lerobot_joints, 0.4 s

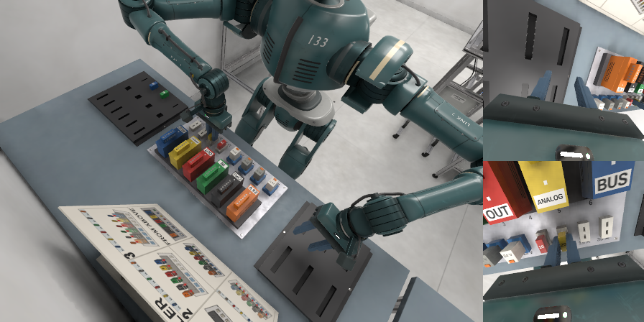R joints 91 32 -104 124 84 -79 93, 328 -81 28, 0 0 -100, 0 -100 0, 12. L joints 79 86 -87 118 -85 60 -149, 408 330 63, 26 -33 -91, 0 -94 34, 46. Torso joints 386. Base. Camera 689 272 668, -46 -29 -84, -66 74 11
{"right_j1.pos": 91.5, "right_j2.pos": 31.6, "right_j3.pos": -103.8, "right_j4.pos": 124.2, "right_j5.pos": 83.6, "right_j6.pos": -78.6, "right_j7.pos": 93.0, "right_grip.pos": 11, "left_j1.pos": 78.6, "left_j2.pos": 86.2, "left_j3.pos": -86.7, "left_j4.pos": 117.6, "left_j5.pos": -84.9, "left_j6.pos": 60.2, "left_j7.pos": -148.9, "left_grip.pos": 42, "t1.pos": 385.7, "forward.pos": 0.0, "left.pos": 0.0, "turn_left.pos": 0.0}

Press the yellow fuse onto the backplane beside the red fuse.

{"right_j1.pos": 90.7, "right_j2.pos": 31.5, "right_j3.pos": -104.3, "right_j4.pos": 123.9, "right_j5.pos": 82.6, "right_j6.pos": -78.1, "right_j7.pos": 93.0, "right_grip.pos": 0, "left_j1.pos": 78.6, "left_j2.pos": 86.1, "left_j3.pos": -86.7, "left_j4.pos": 117.5, "left_j5.pos": -84.9, "left_j6.pos": 60.2, "left_j7.pos": -148.9, "left_grip.pos": 42, "t1.pos": 385.5, "forward.pos": -0.1, "left.pos": 0.0, "turn_left.pos": 0.0}
